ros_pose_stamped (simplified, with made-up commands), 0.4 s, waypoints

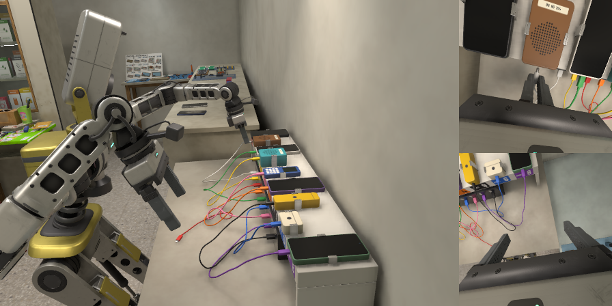R 325 -418 285, 42 -1 -91, -5 -100 -1, 110. L 556 274 158, 27 -2 -96, -5 -100 0, 9. Base. Camera 393 -988 610, 7 93 -37, 99 -10 -6
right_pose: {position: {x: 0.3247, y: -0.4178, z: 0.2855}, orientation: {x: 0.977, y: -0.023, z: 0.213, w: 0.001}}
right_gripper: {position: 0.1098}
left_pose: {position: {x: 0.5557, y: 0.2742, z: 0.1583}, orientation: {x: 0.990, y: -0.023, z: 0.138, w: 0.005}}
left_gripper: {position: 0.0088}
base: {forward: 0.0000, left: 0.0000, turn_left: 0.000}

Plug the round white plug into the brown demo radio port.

right_gripper: {position: 0.1100}
left_pose: {position: {x: 0.5591, y: 0.2735, z: 0.1582}, orientation: {x: 0.990, y: -0.024, z: 0.138, w: 0.005}}
left_gripper: {position: 0.0000}
